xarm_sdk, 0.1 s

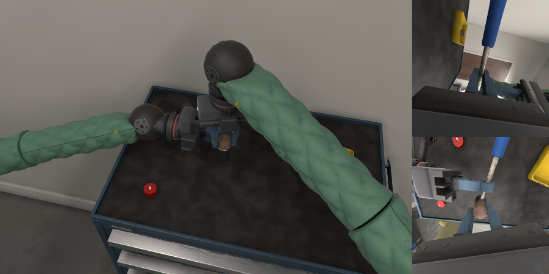R 683 -231 166, -1 0 -100, 47 -88 0, 30. L 731 -235 125, 14 -99 0, 0 0 100, 10. Camera 177 -386 817, 59 23 -77, 36 -93 0
right.set_servo_cartesian([683.4, -230.6, 166.2, -179.8, 0.5, 28.2])
right.set_gripper_position(231)
left.set_servo_cartesian([731.0, -235.1, 124.5, 90.1, 0.0, 8.0])
left.set_gripper_position(78)

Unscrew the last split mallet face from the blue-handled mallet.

right.set_servo_cartesian([682.2, -230.4, 165.3, -179.7, 0.5, 28.2])
right.set_gripper_position(202)
left.set_servo_cartesian([730.7, -235.6, 125.3, 89.9, -0.7, 8.1])
left.set_gripper_position(0)
